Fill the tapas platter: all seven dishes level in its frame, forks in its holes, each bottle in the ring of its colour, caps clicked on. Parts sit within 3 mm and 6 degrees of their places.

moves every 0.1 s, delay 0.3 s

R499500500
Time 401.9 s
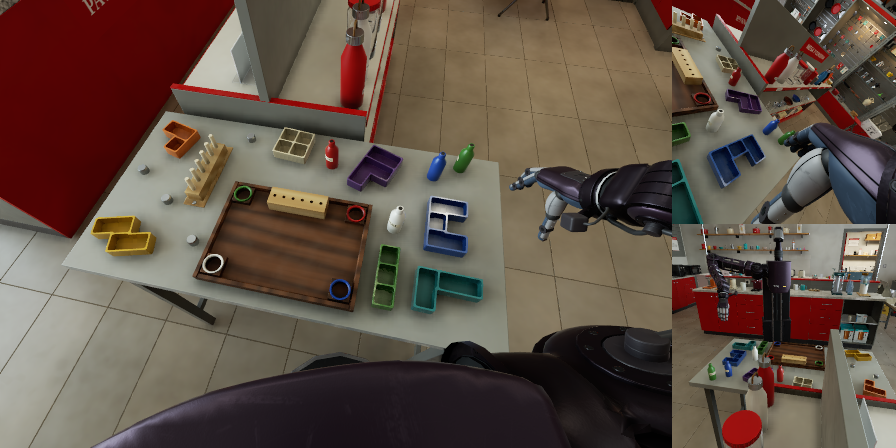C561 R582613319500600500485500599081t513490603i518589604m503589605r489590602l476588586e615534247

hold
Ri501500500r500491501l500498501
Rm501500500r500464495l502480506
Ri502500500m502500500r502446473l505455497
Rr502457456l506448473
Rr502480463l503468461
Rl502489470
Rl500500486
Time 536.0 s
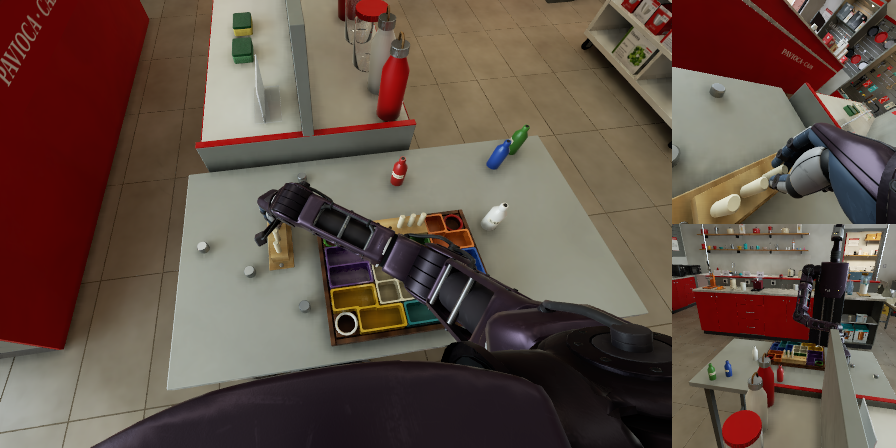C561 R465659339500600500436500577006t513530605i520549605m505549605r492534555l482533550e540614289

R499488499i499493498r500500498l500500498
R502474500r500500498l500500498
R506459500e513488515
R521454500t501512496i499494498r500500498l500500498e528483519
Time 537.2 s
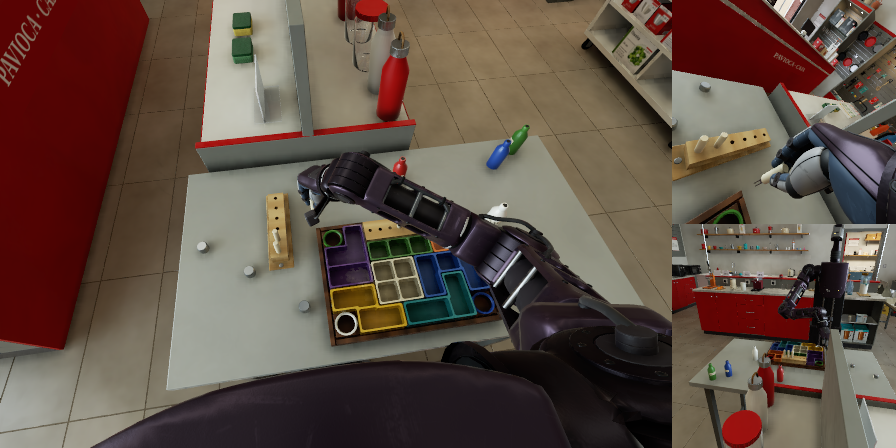C561 R496638339498600502437497577005t513531605i521548605m506549605r491534548l482534543e574604289

R560509498501500500500
R544514499
R525516499
R509512500
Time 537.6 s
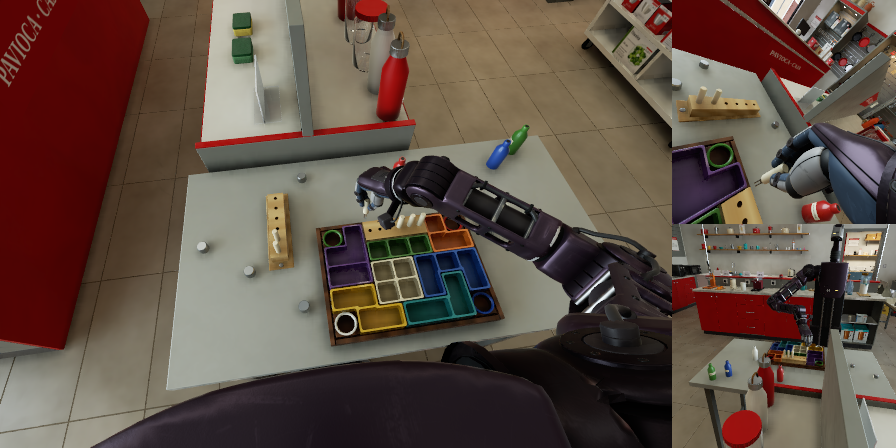C561 R520639338497600503437495577005t513531605i521548605m506549605r491534548l482534543e591596280

R501507500
hold
R499500499
hold
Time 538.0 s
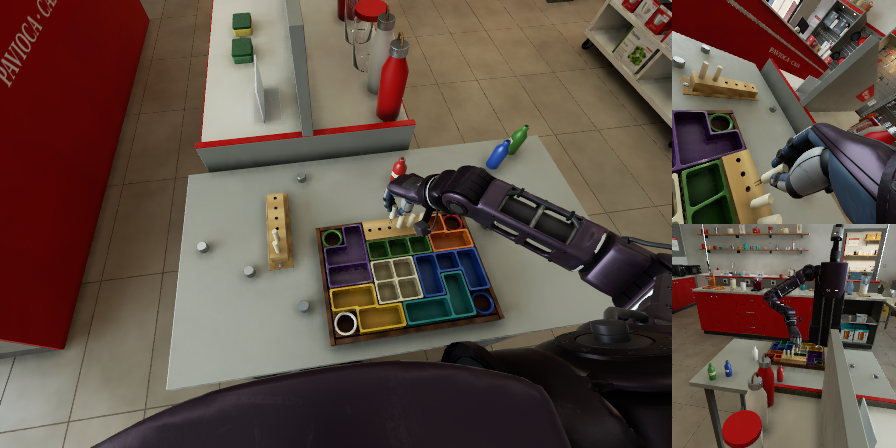C561 R533644338497600504437495577005t513531605i521548605m506549605r491534548l482534543e598591275

R499500499
R499502499
R499505499
R499509499
R499512499
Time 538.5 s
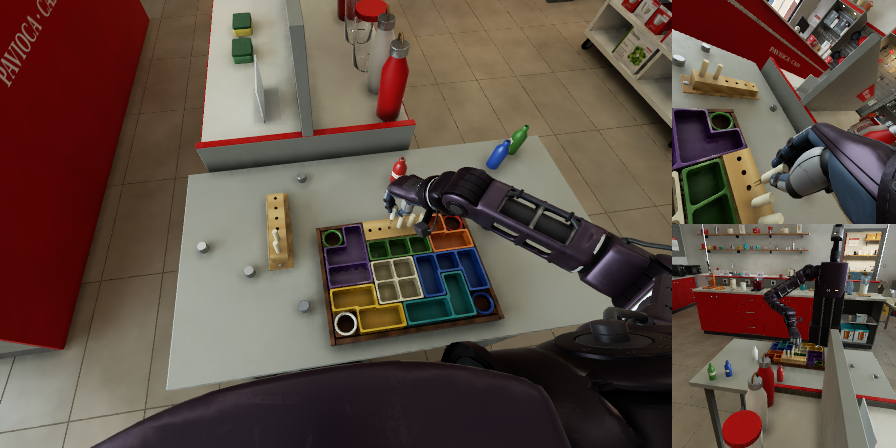C561 R533644338497600504437495577005t513531605i521548605m506549605r491534548l482534543e598591274

R499511499
R499508499
hold
hold
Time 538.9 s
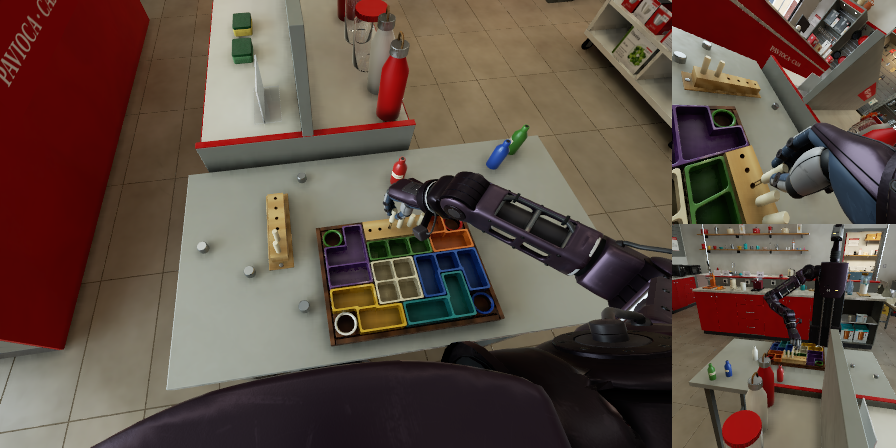C561 R533648338497600504437495577005t513531605i521548605m506549605r491534548l482534543e598593274

R499500500
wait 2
R499502499
R499506499
R499511499
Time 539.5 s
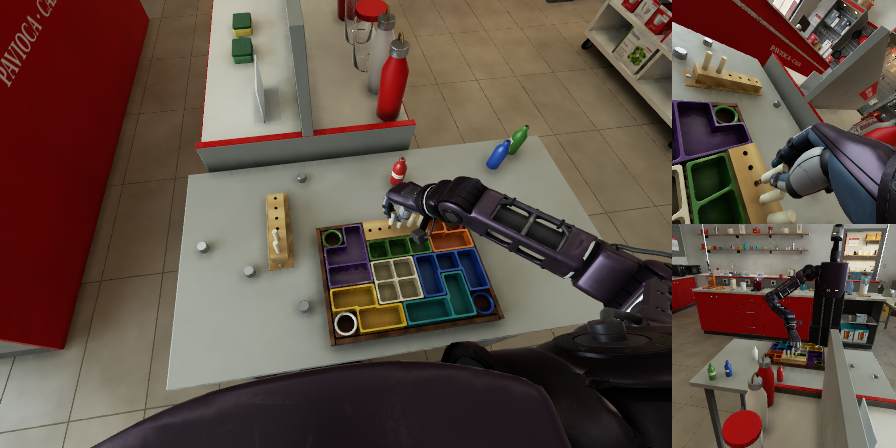C561 R533650338497600504437495577005t513531605i521548605m506549605r491534548l482534543e597594274

R499513500
R499512500
R499509500
hold
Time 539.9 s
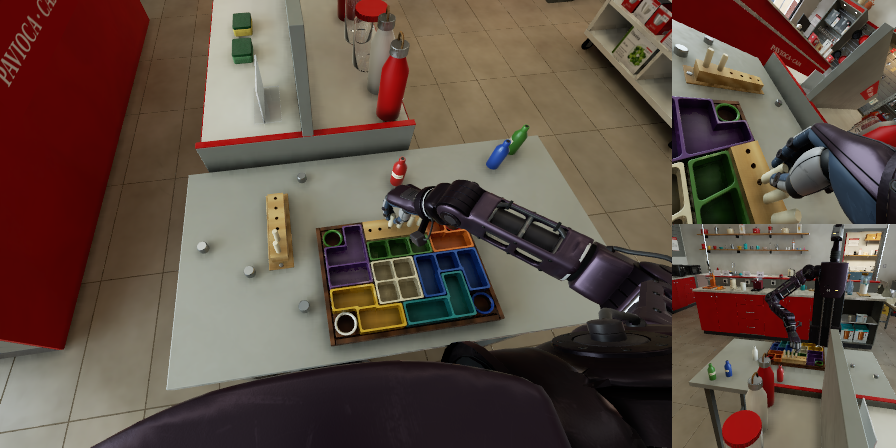C561 R533653337497600504437495577005t513531605i521548605m506549605r491534548l482534543e597594273

hold
hold
hold
Rt501506498i499497499m499497498
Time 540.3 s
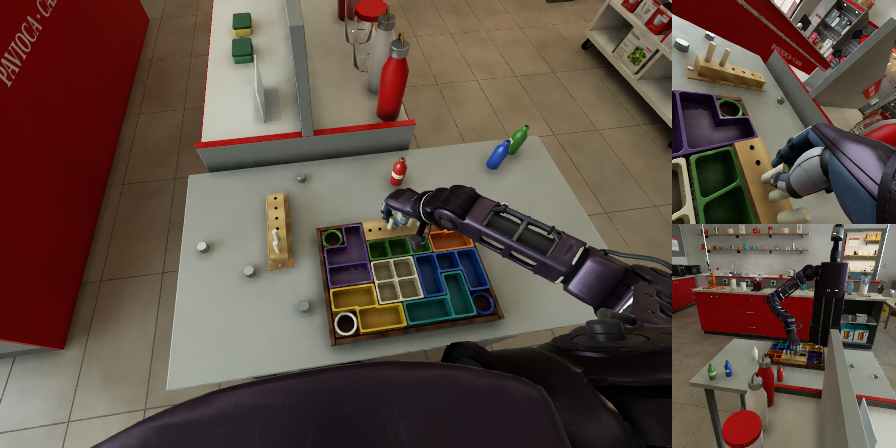C561 R533655338497600504437495577004t513531605i521548605m506549605r491534548l482534543e596596273

Rt500501500i500500501m500500501
Rt500498500i500502500m500502500
Rt500496500i500504500m501504500
Rt500489499i500511499m500511499r500500502l500500501
Ri500511500m500511500l501498502
Rt500493500i499507500m500506500r500499505l500499504
Ri499501500m500501500r500500503
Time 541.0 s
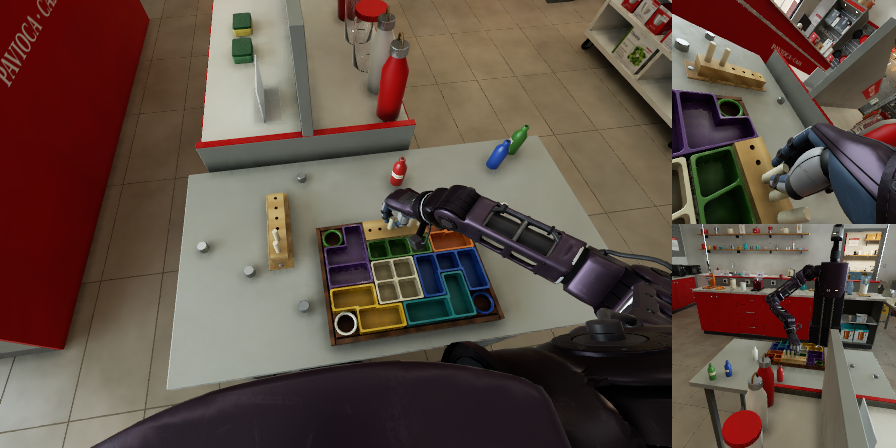C561 R533656338497600504437495577009t513529605i521550606m506551605r491534548l482534543e596596273

R499496500m500498500r500500502l500500502
R499488500r500500502l500500501
R495478500t500501500l500500501
R489470499r500500502l500500501
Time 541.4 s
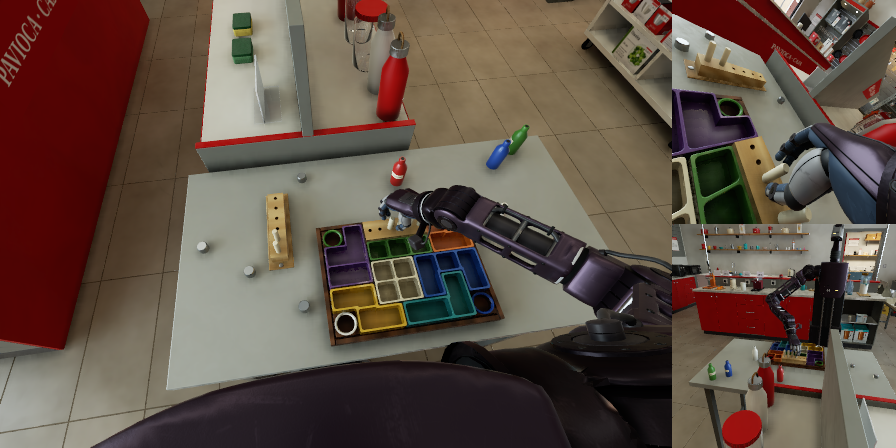C561 R533656337497600504437495577028t513520604i520560605m506560605r491534552l482533547e595596273

R473473497r500500502l501500501
R454484495l501500501
R437494495499500499500l501500501
R429499494498500499500l500500501
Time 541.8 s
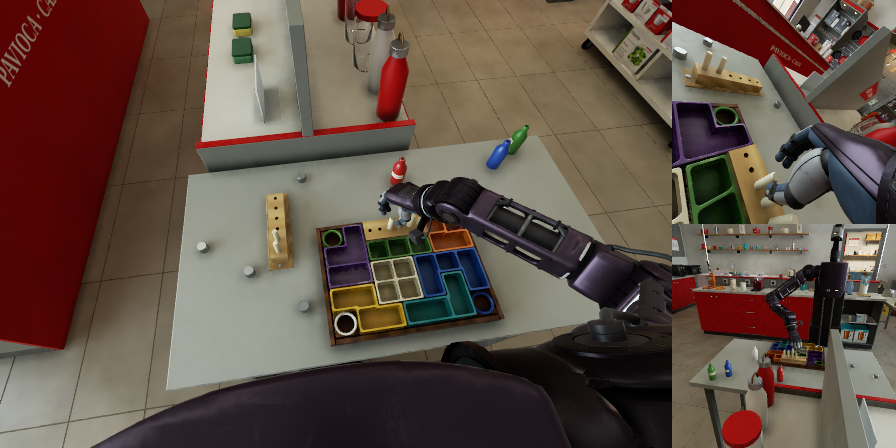C561 R531649338497600504437495577026t513520605i520559605m506558605r491534554l482533548e596594274

R426499494
R425500493499500499500
R426501493499500499500
R427503493499500499500
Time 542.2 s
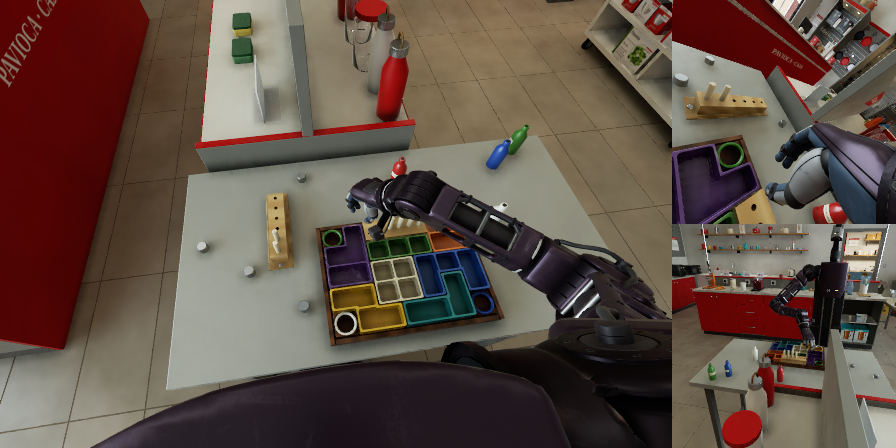C561 R511645336498600503437497577026t513520605i520559605m506558605r492534555l482533549e583604280

R432509494499500499500e440510511
R443518495
R462526496
R480530497500500500500
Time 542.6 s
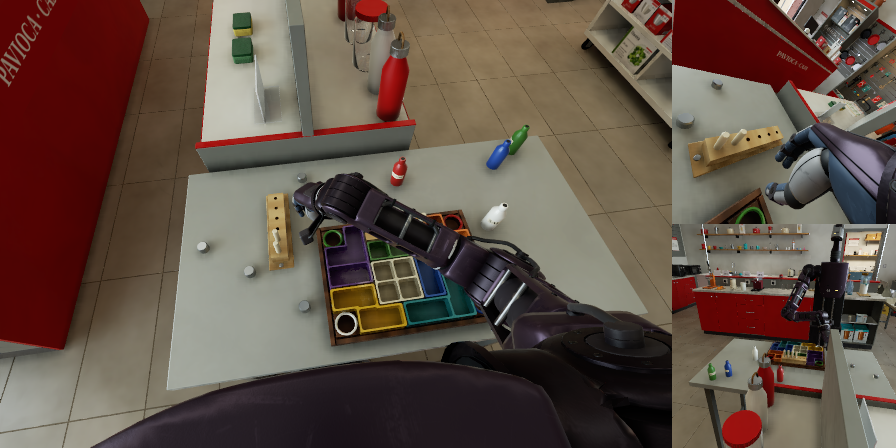C561 R483645333499600501437499577026t513520605i520559605m506558605r492534555l482533550e559613287

R494526498
R499519499
R500511499
hold
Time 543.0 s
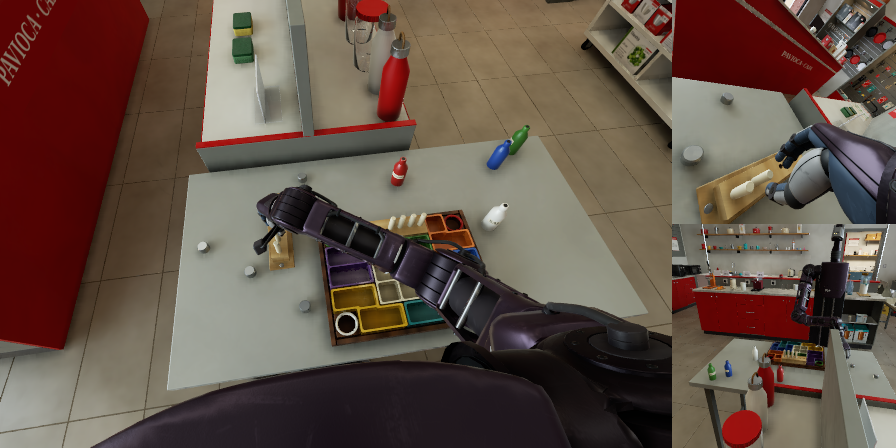C561 R467654332500600500437500577026t513520605i520559605m506558605r492534555l482533550e544615287

hold
hold
Rt500505500i500495500m500495500
hold
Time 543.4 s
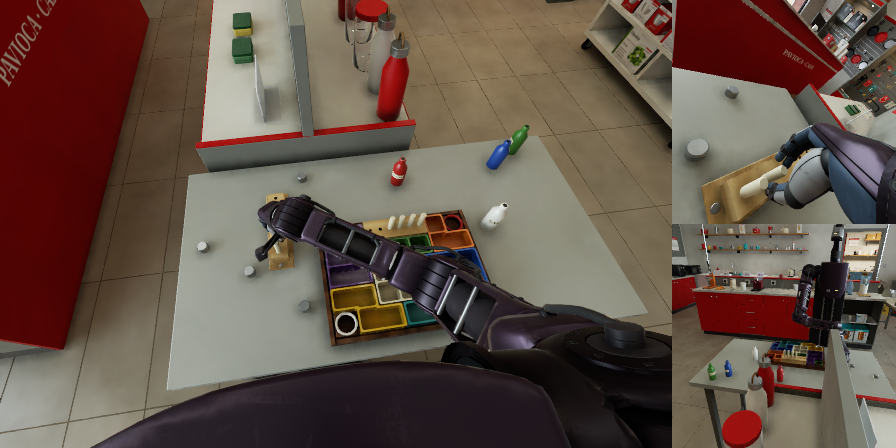C561 R466659332500600500437500577026t513520605i520559605m506558605r492534555l482533550e543616286

Rt500505500i500495500m500495500
Rt500504500i500494500m500495500
Rt500504500i500495500m500495500
Rt500504500i500494500m500495500
Rt500505500i500494500m500495500
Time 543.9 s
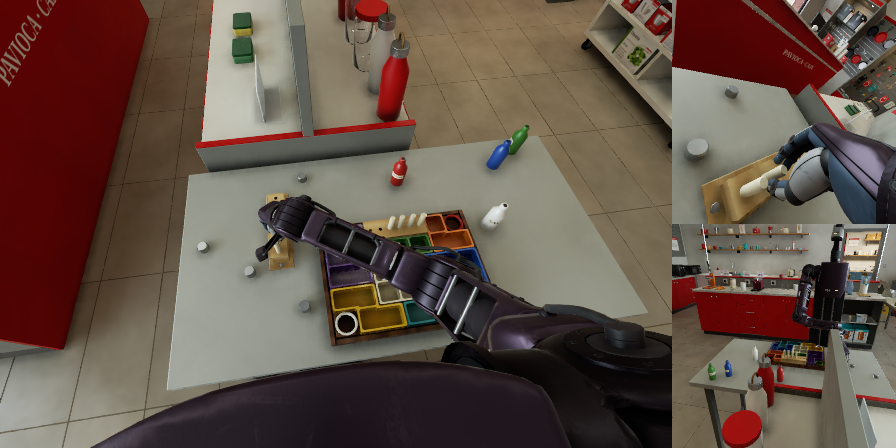C561 R466659332500600500437500577017t513525605i520554605m506554605r492534555l482533550e543616286

Rt500501500m500495500
R499499500t500502499i500498499m500499499
R499493499t500507498i499496499m499498499
R500485499t501513496i499496498m499497498r500500498l500501498
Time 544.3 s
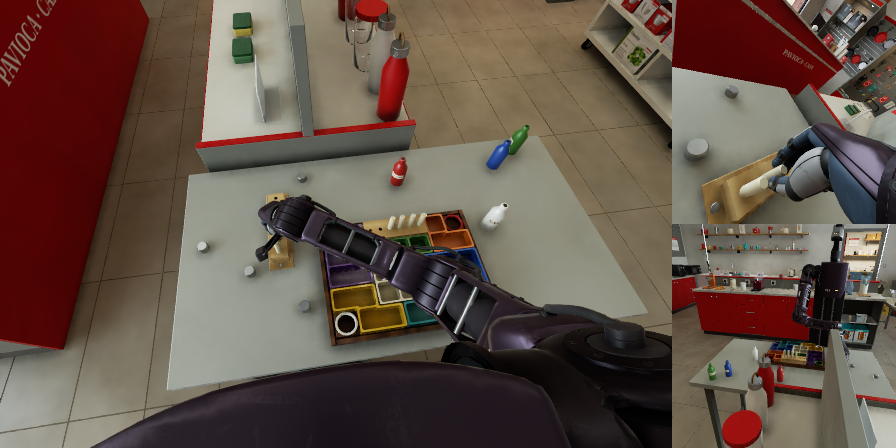C561 R466659332500600500437500577007t513528605i520548606m506548606r492534555l482533550e543616286

R503470500t502515495i498493497m499495497l501500498
R509459501t502513496r500500497l501500498
R524455502i498492497m500494498l501500498
R540461503501500501500m500495498r500500498e542484514
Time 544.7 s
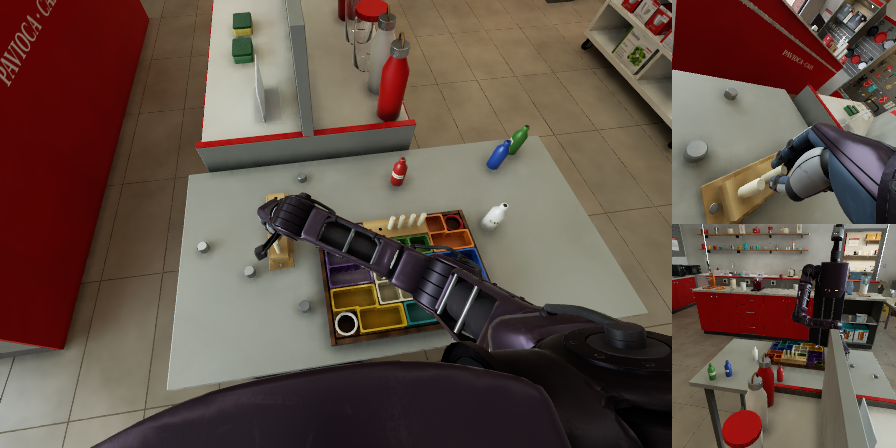C561 R467655332500600500437500577005t512530604i520547606m505547605r492534555l482533549e544616287

R556477504r500500498l500500498e559480509
R566490505501500501500e567479498
R570498505r500500498l500500498
R570499504501500501500
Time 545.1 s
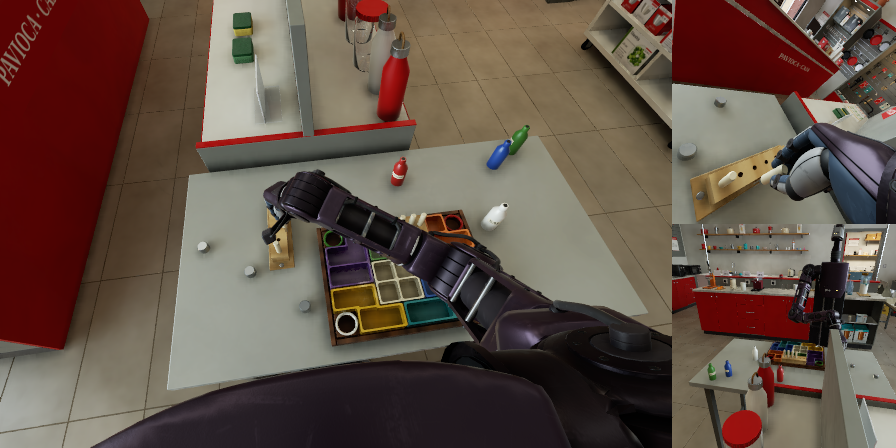C561 R475641333500600501437499577004t512530604i520547606m505546605r492534552l483533547e552612290

R568500504r500500498l500501498
R566501505501500501500e554474474
R558507505
R548513504501500500500r500501499l500501499
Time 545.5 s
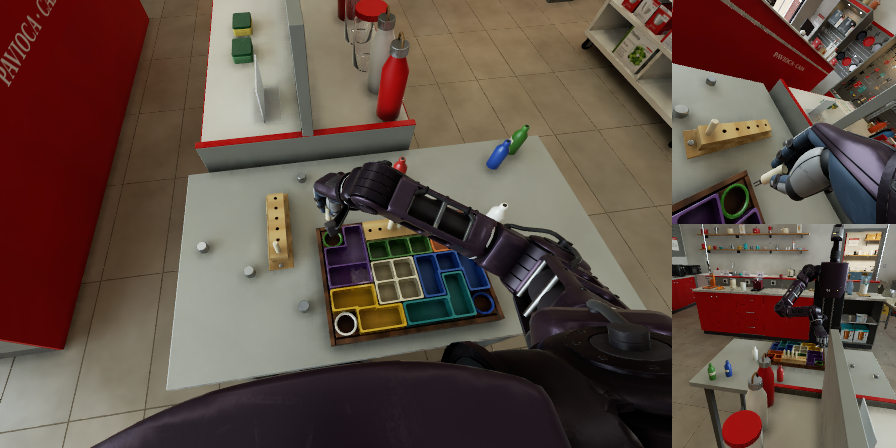C561 R500638335498600502437497577004t512530604i520547606m505546605r492533550l482533545e576604287

R529515502
R514513500
R503508500
Rt503512496r500501499
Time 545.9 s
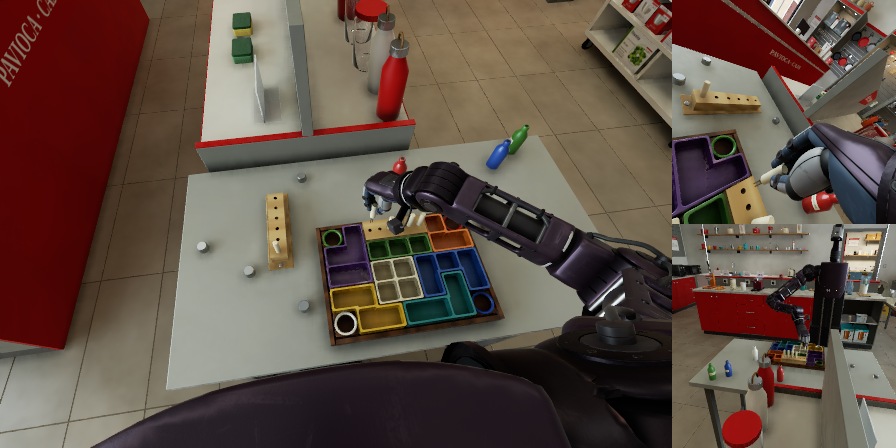C561 R525641337497600504437495577004t512530604i520547606m505546605r492534548l482534543e595594277

Rt502509498i498493498m500497499
hold
Rr500501500
R499501499t502509497
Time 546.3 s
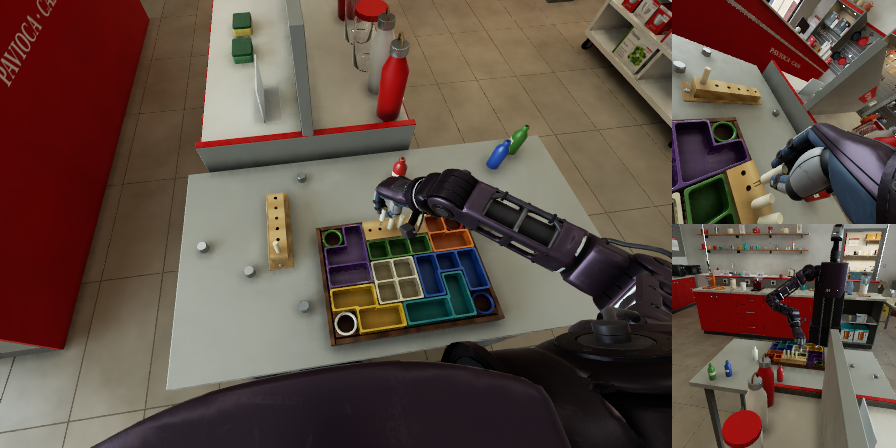C561 R527644337497600504437495577004t512530604i520547606m505546605r492535548l482535543e595594276

R499504499
R499507500499500500500
R499510500
R498511500499499500500t502510497
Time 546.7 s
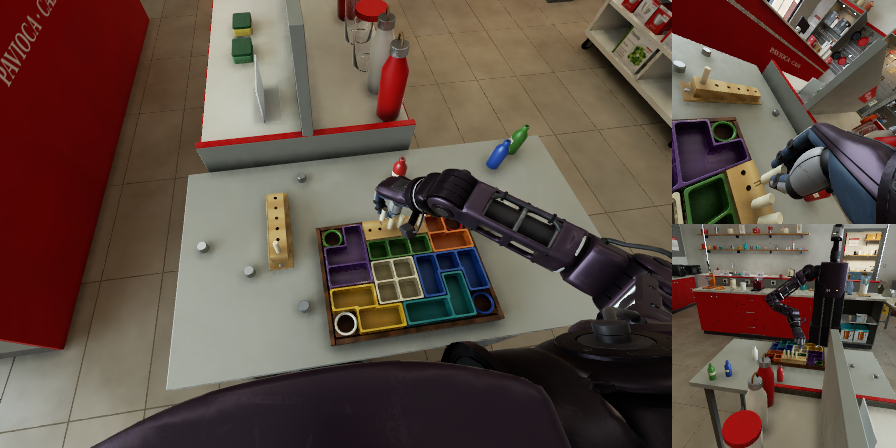C561 R527644337497600504437495577005t512530605i520547606m505547605r492536547l482535543e595595276

R499510499m500496498
R499506499
Rt502511497i499492497
hold
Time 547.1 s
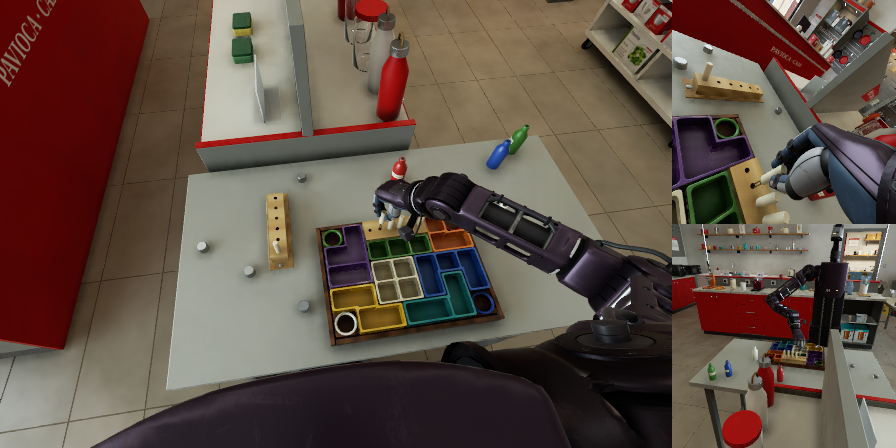C561 R527648337497600503436496577005t512530605i520547606m505546605r492536547l482535543e594596276

R499500500
hold
Rt502511496
R499503500
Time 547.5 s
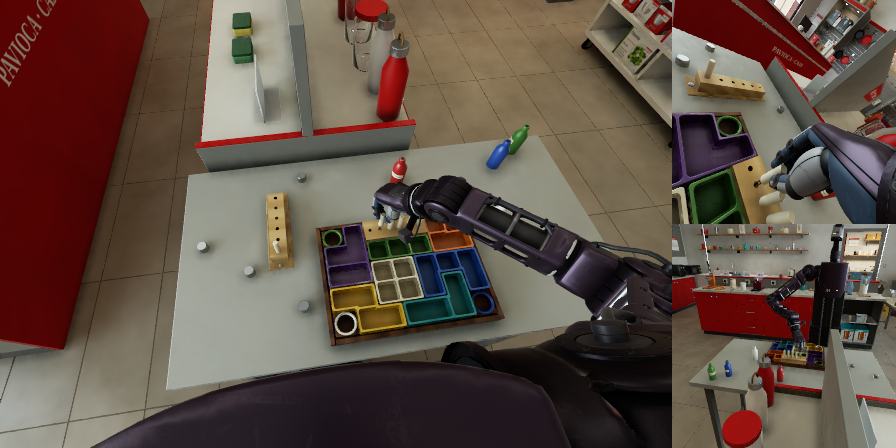C561 R527649337497600502436496577004t513530605i521547606m505546605r492536547l482535543e594596276

R499506500i497492497
R499511499t502512496
R499513499
R499512499
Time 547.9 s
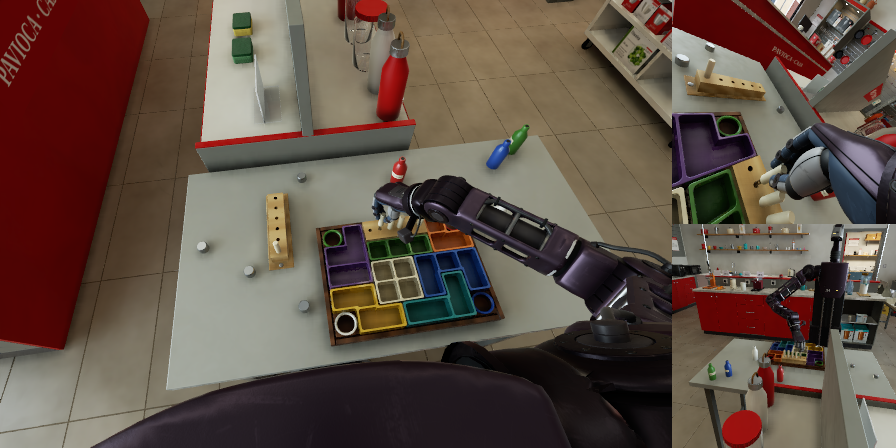C561 R527650337497600502436496577004t513530605i521547606m505546605r492536547l482535543e594597276

R499509500
hold
hold
hold
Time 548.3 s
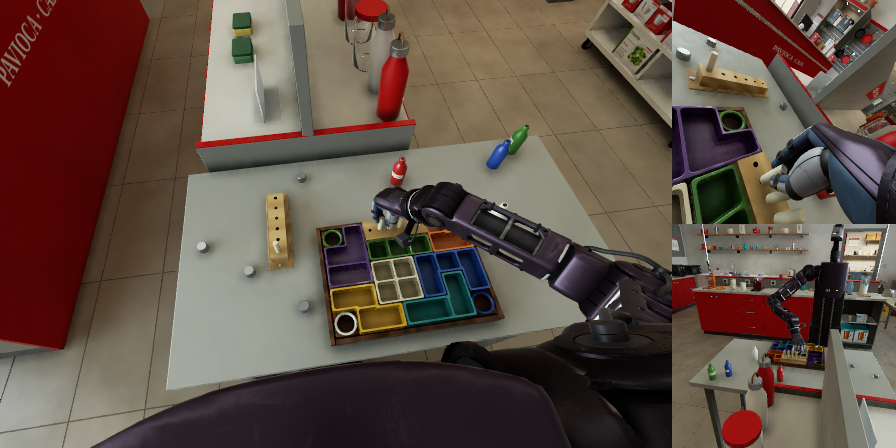C561 R527655337497600502436496577004t513530605i520547606m505546605r492536547l482535543e592599275

hold
Rt501506498i499496498m500498499
Rt500501500i500499500m500500501
Rt500498500i500502500m500502500
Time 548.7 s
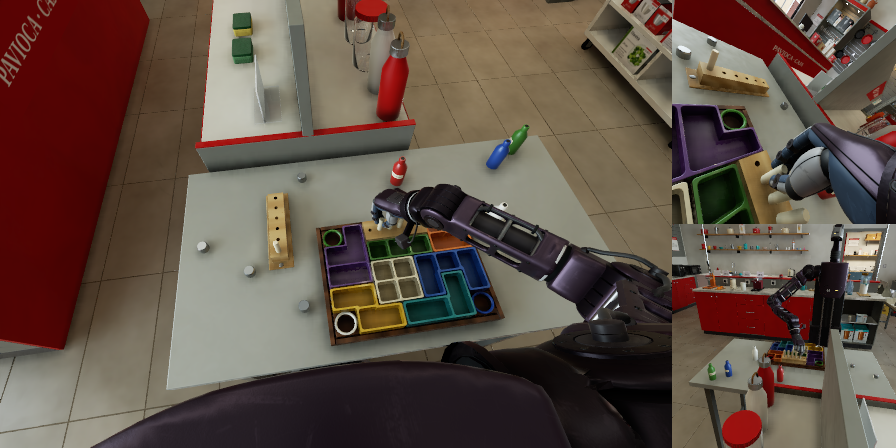C561 R527655337497600503436496577004t513530605i520547606m505546605r492536547l482535543e592599275

Rt500496500i500504500m500505500
Rt500490500i500512500m500512500r500500501l500500501
Rt500490500i500513499m500512500r500499504l500499504
Rt500495500i499508499m500507500r500499503
Ri499502500r500497504l500499502
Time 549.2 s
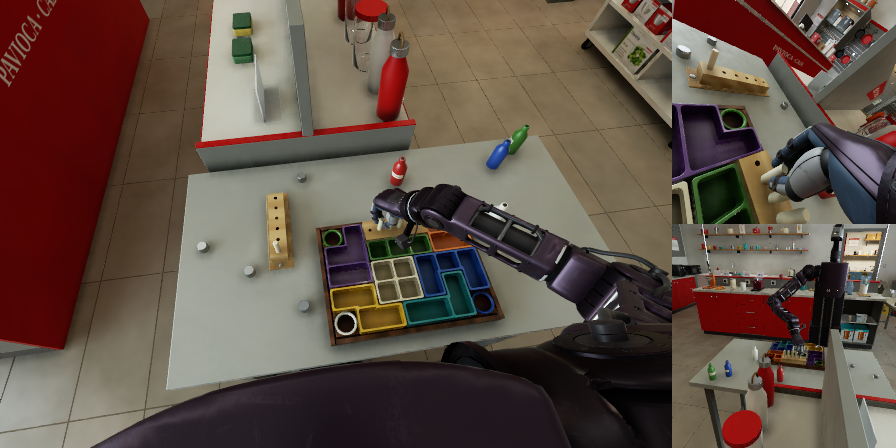C561 R527655337497600503436496577009t512527605i520549606m505548605r492536547l482535543e592599275

Ri500499500r500498503l501498503
Rr500499503l501499503
R499496499l501499502
R499490499r500500501l500500501
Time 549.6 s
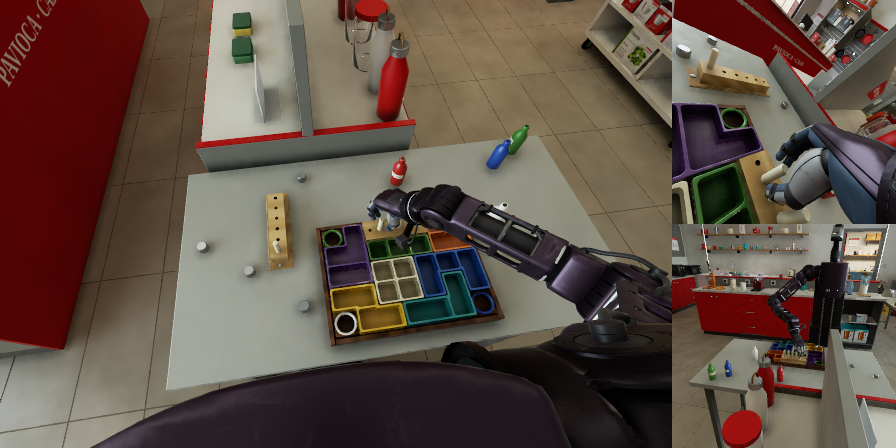C561 R527656337497600502436496577027t512520605i520560606m505559605r492533552l482534546e592599275

R497480499r500500501l500500501
R491471498
R477472495
R459482491499500499500r500501501
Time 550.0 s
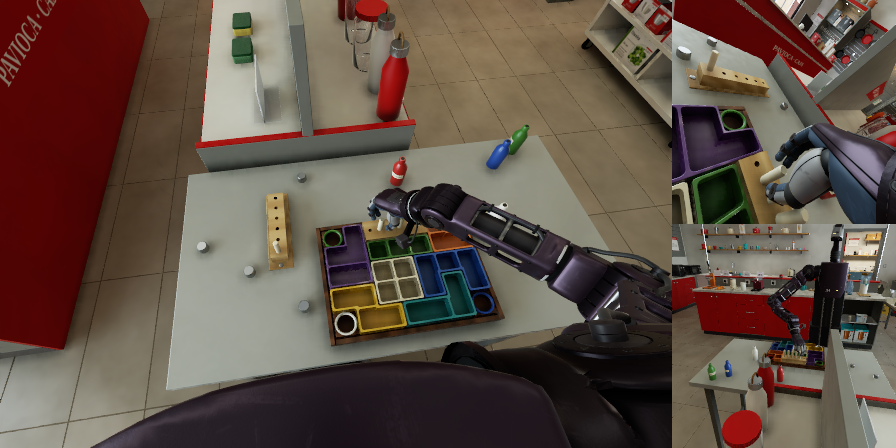C561 R527653337497600503436496577027t512520605i520559605m505559605r492533554l482532549e593597275

R443493488
R434498487499500499500
R431500486
R431500485499501499500
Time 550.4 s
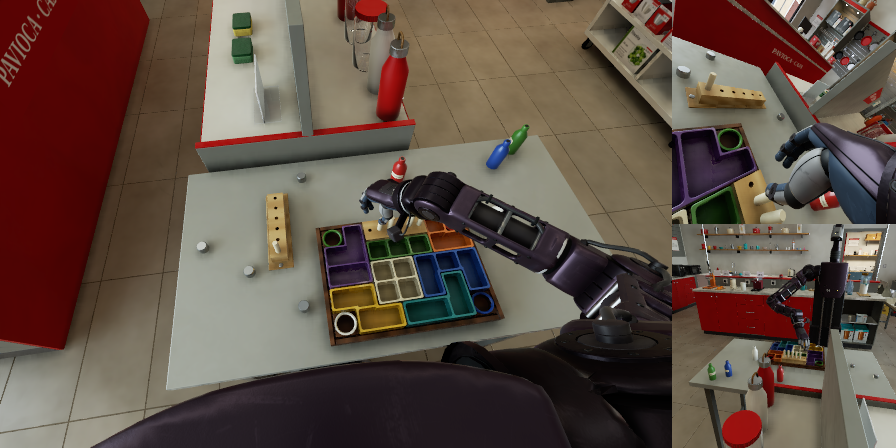C561 R517645335498600502436497577027t512520605i520559605m505559605r492534555l482532550e586602279

R432501485
R432504485499500499500
R440511487
R452519489500500499500e458509500
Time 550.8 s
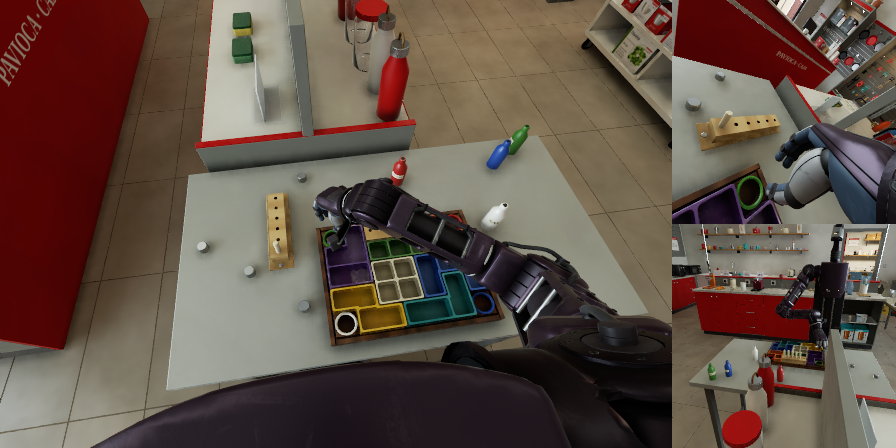C561 R491645329499600501437499577027t512520605i520559605m505559605r492534556l482532550e564613284

R469526492
R484528495
R495525498
R500517500
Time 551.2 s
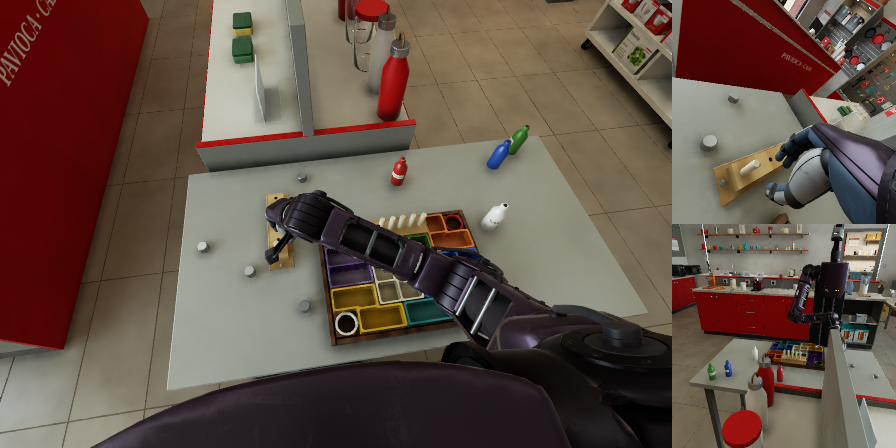C561 R470650325500600500437500577027t512520605i520559605m505559605r492534556l482532550e547617284

R500509500
hold
R499501499
hold
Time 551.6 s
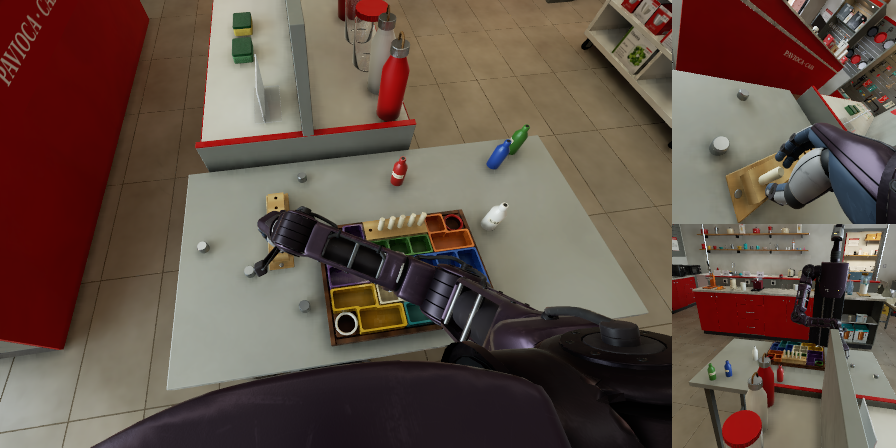C561 R467658324500600500437500577027t512520605i520559605m505559605r492534556l482532550e545618283

hold
Rt500506500i500495500m500495500
hold
Rt500506500i500495500m500495500
Rt500505500i500495500m500495500
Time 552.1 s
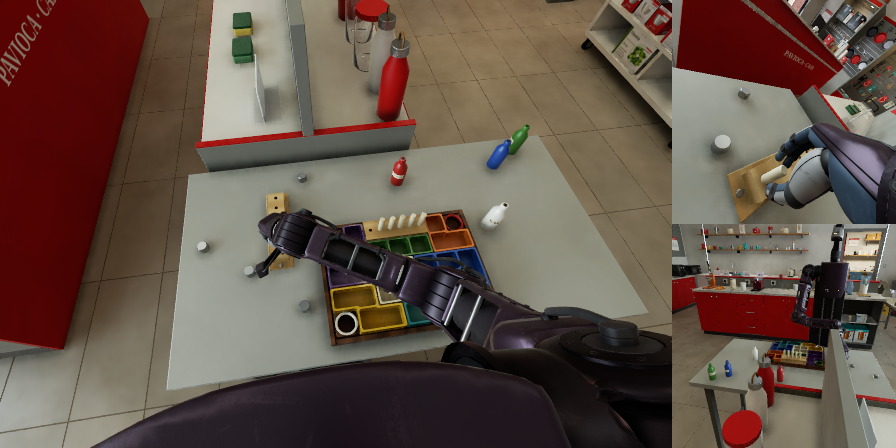C561 R467659324500600500437500578026t512520605i520559605m505559605r492534556l482532550e546618282

Rt500505500i500495500m500495500
Rt500505500i500495500m500495500
Rt500505500i500495500m500495500
Rt500501500i500494500m500495500
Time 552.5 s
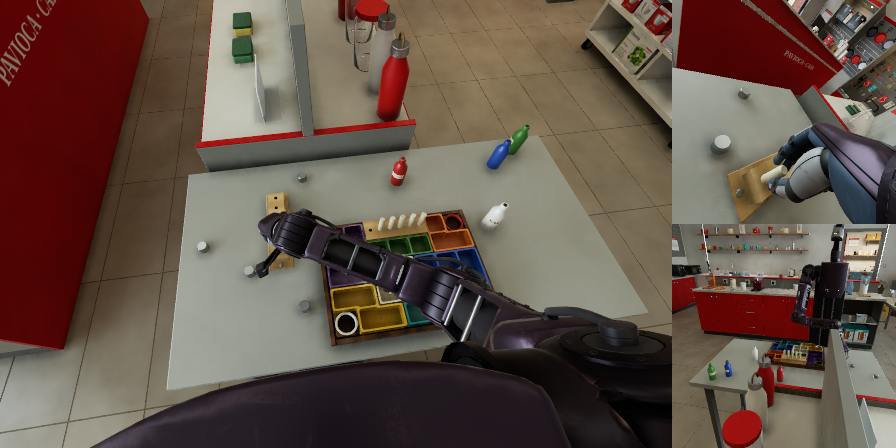C561 R467659324500600500437500577011t512528605i520551605m505551605r492534556l482532550e546618282

R499496500t500505498i499498499m500499499
R499488500t501510496i499498498m500498498r500500498l500501499
R502474500t502516494i498497498m499496497l501500498
R507459501t502513495i499495498r500500497
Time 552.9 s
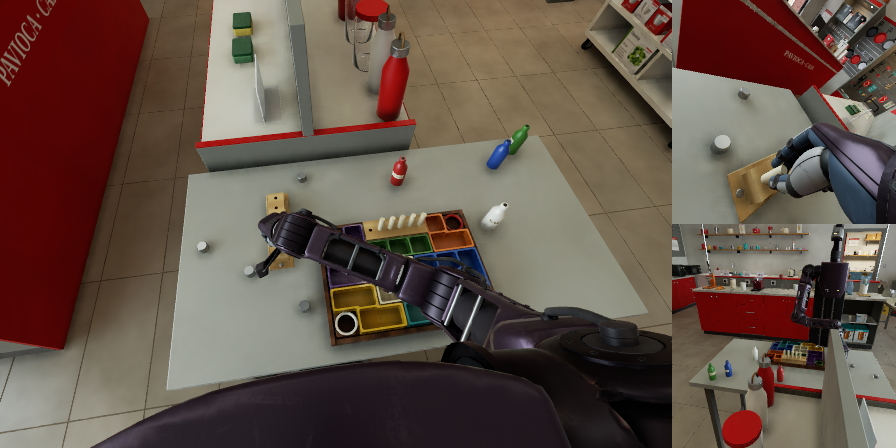C561 R467658324500600500437500577007t512528605i521547606m506548606r492534556l482532550e546618282

R521454504t501511496i499493498m499494497l501500498
R541460509501500500500r500500498l500500498e540482516
R559475513t501510497r500500498l500500498e561475513
R570487515501500501500r500500498l500500498e571472503
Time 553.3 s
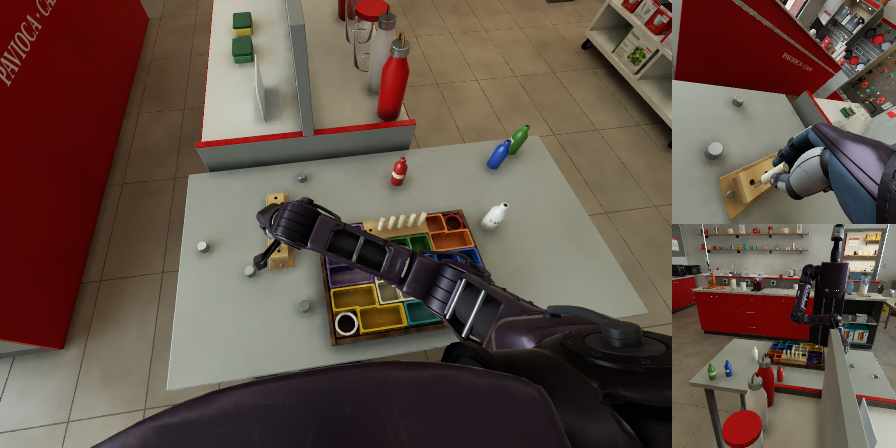C561 R471645325500600500437500578004t513532604i520549605m505549605r492534553l483533548e548616286

R573496516501500501500
R573500515501499501500r499500498l500501498
R569503515501500501500
R560507512501500501500r500500498
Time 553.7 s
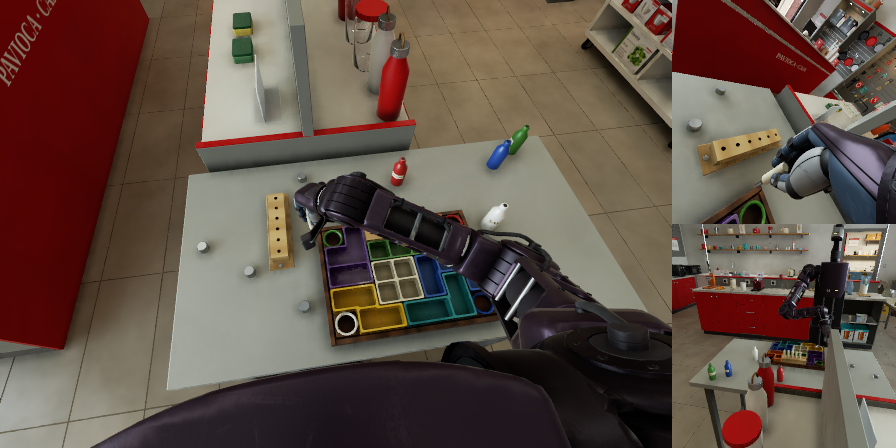C561 R491639329499600502437498578004t513532604i521548605m505548605r492534551l483533545e566609288

R544512509
R525514505
R510512502i498493497r500501499l500501499
hold
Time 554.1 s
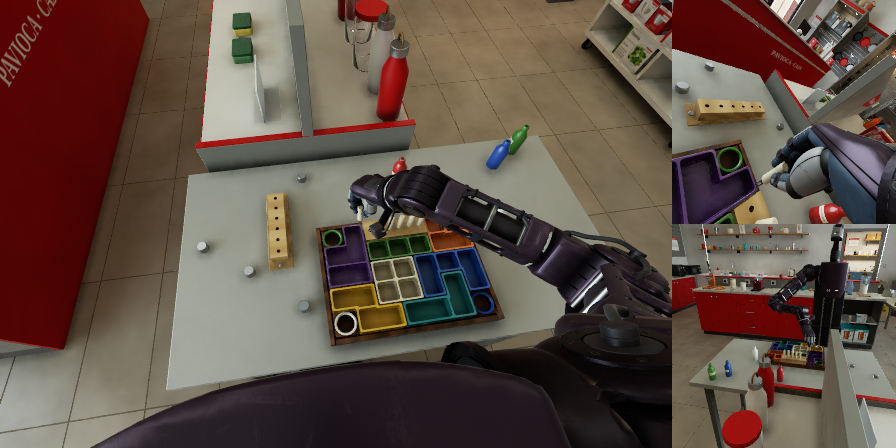C561 R518641336497600503437495577004t513532604i521548605m504548605r492534549l482534544e591597280

hold
hold
R499503499r499501499l500501500
R499506499501500501500
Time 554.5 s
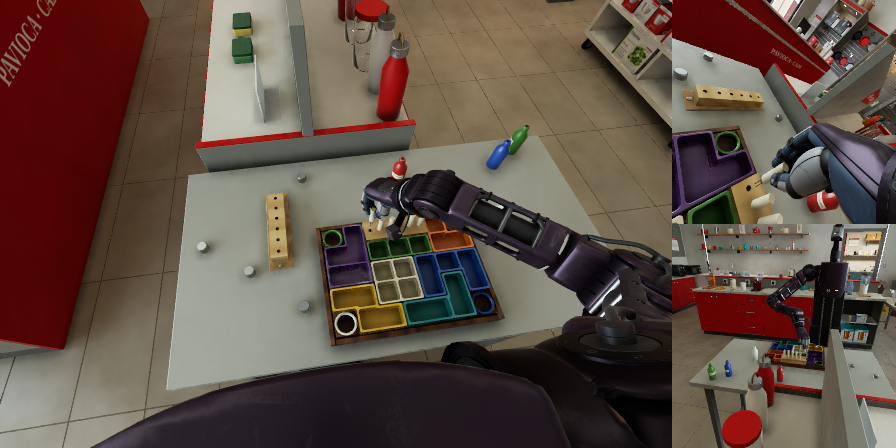C561 R521644336497600503437496577004t513532604i521548605m504548605r492535548l482534543e592596279

R499510499
R500512498501500501500
R499512498500500501500
R499509499
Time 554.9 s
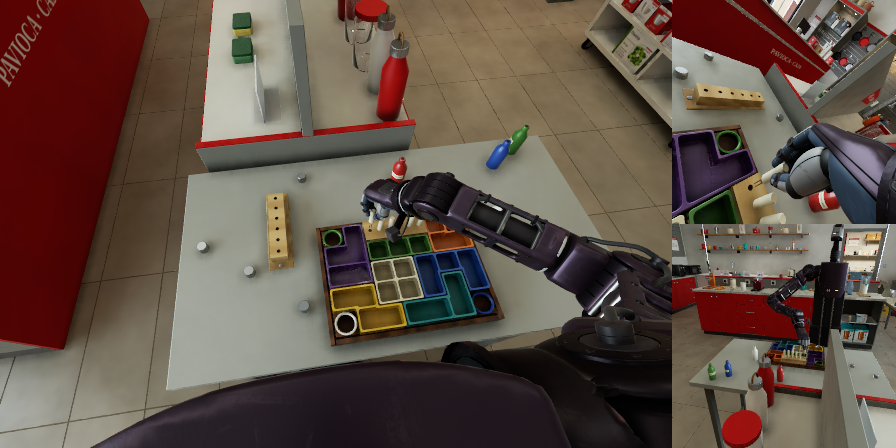C561 R521646336496600504437495577004t513532604i520548605m504548605r491535547l482535543e592597278

R499504500
hold
hold
hold
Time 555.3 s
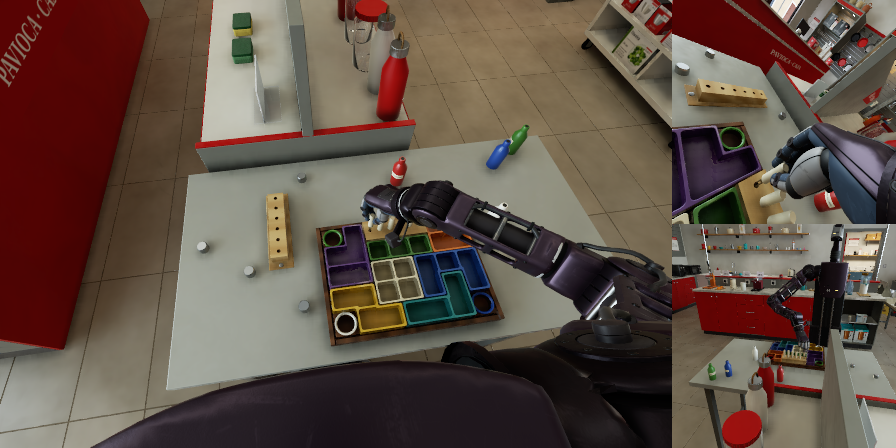C561 R521650336495600504437494577004t513532604i520548605m504548605r491536547l482535543e592598277

R499503500
R499506500
R499511499
R499513499
R499513499t500510496m501496498r500501500
